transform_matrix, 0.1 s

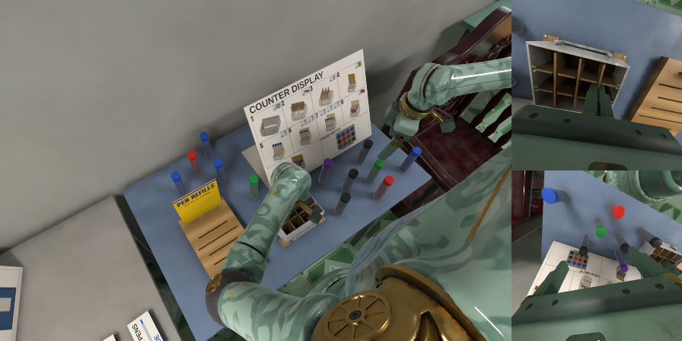R 329 -243 205, 11 8 -99, -56 83 0, 110. L 349 74 56, 0 0 -100, 0 100 0, 2. Base. Camera 103 323 893, 43 -27 -86, -56 -83 -2
right matrix: -0.818 -0.564 0.114 0.329 -0.558 0.826 0.080 -0.243 -0.139 0.002 -0.990 0.205; gripper: 0.110
left matrix: -1.000 0.002 0.001 0.349 0.002 1.000 -0.001 0.074 -0.001 -0.001 -1.000 0.056; gripper: 0.002
base: 0.000 0.000 0.000

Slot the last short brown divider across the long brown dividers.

left matrix: -1.000 0.002 0.001 0.349 0.002 1.000 0.000 0.074 -0.001 0.000 -1.000 0.055; gripper: 0.015
